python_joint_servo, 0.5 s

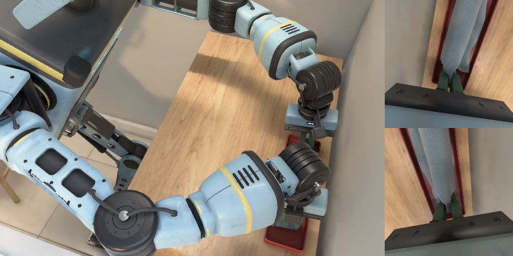R joints 117 28 -86 70 81 -86 -47, 656 -205 27, 13 -1 -99, 99 -3 13, 12. L joints 118 0 -90 45 -90 78 -48, 668 -4 25, 12 -15 -98, -99 3 -13, 6. Torso joints 364. Base. Camera 538 -565 771, -17 58 -79, 96 27 -1
right.servo_j([2.037, 0.493, -1.497, 1.214, 1.418, -1.504, -0.823])
right.gripper.move(0.012)
left.servo_j([2.067, 0.005, -1.562, 0.790, -1.573, 1.360, -0.831])
left.gripper.move(0.006)
torso.move(0.364)
base.move(0.000, 0.000, 0.000)

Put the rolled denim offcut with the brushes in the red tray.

right.servo_j([2.059, 0.546, -1.536, 1.332, 1.378, -1.438, -0.753])
right.gripper.move(0.009)
left.servo_j([2.081, 0.070, -1.586, 0.954, -1.634, 1.297, -0.720])
torso.move(0.360)
